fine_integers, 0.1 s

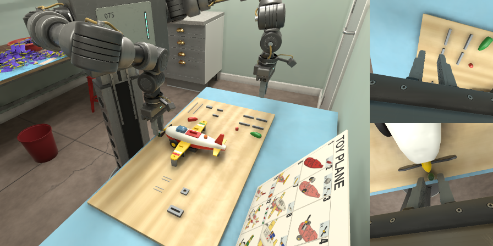R 338 -43 841, 0 0 -100, 39 -92 0, 24. L 502 365 919, 0 0 -100, 39 -92 0, 24. Camera 986 -390 1364, -67 49 -56, 62 79 -4
33789,-4293,84068,-30789,-6212,-37,2380,50168,36509,91867,-30780,-6203,-27,2376

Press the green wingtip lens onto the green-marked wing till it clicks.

33807,-4259,82931,-30792,-6194,-53,2380,50187,36524,91853,-30782,-6203,-25,2376
